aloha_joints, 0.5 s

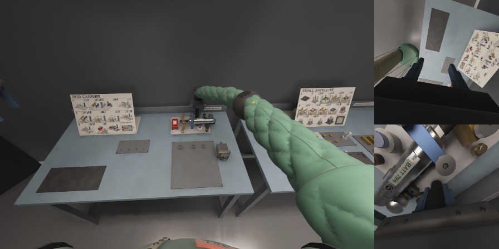R joints 75 3 -117 29 -71 64 -130, 1020 -77 55, -2 1 -100, 44 90 0, 31. L joints 103 96 -92 118 94 -100 -64, 527 638 510, 0 0 -100, 100 6 0, 62. Torso joints 943. Base. Head 0 46. Camera 144 7 847, 69 0 -72, 0 -100 0
[1.796, 1.684, -1.597, 2.067, 1.640, -1.749, -1.123, 0.56, 1.312, 0.060, -2.044, 0.503, -1.237, 1.118, -2.262, 0.28, 0.943, 0.000, 0.000, 0.000, 0.001, 0.801]

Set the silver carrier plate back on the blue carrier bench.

[1.797, 1.683, -1.596, 2.066, 1.641, -1.750, -1.123, 0.56, 1.319, 0.071, -2.061, 0.544, -1.259, 1.089, -2.219, 0.51, 0.943, 0.000, 0.000, 0.000, 0.001, 0.799]
